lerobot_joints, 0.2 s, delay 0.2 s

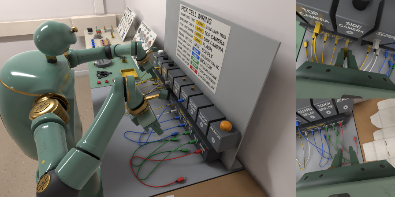R joints 118 84 -73 126 128 -114 79, 455 -379 257, 50 0 -87, 0 -100 0, 22. L joints 93 28 -66 102 101 -125 109, 606 126 168, 49 2 -87, 4 -100 0, 12. Torso joints 227. Camera 281 -844 742, 23 78 -58, 96 -29 0
{"right_j1.pos": 118.4, "right_j2.pos": 84.2, "right_j3.pos": -73.0, "right_j4.pos": 126.5, "right_j5.pos": 127.8, "right_j6.pos": -113.7, "right_j7.pos": 79.5, "right_grip.pos": 20, "left_j1.pos": 93.5, "left_j2.pos": 28.3, "left_j3.pos": -65.5, "left_j4.pos": 101.7, "left_j5.pos": 100.7, "left_j6.pos": -125.0, "left_j7.pos": 109.0, "left_grip.pos": 11, "t1.pos": 227.0}

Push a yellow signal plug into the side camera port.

{"right_j1.pos": 118.1, "right_j2.pos": 84.3, "right_j3.pos": -73.1, "right_j4.pos": 126.6, "right_j5.pos": 127.4, "right_j6.pos": -113.3, "right_j7.pos": 79.3, "right_grip.pos": 20, "left_j1.pos": 91.9, "left_j2.pos": 26.2, "left_j3.pos": -61.6, "left_j4.pos": 96.0, "left_j5.pos": 97.4, "left_j6.pos": -123.5, "left_j7.pos": 100.4, "left_grip.pos": 0, "t1.pos": 228.8}
